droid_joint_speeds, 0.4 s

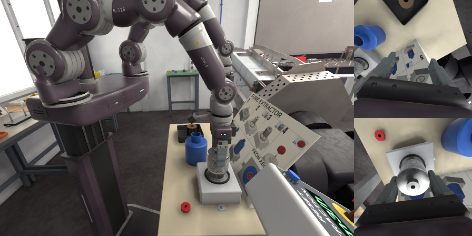R joints -17 48 25 76 0 31 0, 490 -53 997, 0 0 -100, -29 96 0, 72. L joints 11 29 27 89 1 36 -40, 467 268 1093, 0 -1 -100, 48 88 -1, 82. Torso joints 894. Base. Camera 523 -534 1348, -31 86 -41, 95 32 -4

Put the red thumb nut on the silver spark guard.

[0.00, 0.05, 0.01, -0.03, 0.00, -0.03, 0.00, 0.34, 0.00, 0.00, 0.00, 0.00, 0.00, 0.00, 0.00, 0.13, 0.000, 0.000, 0.000, 0.000]
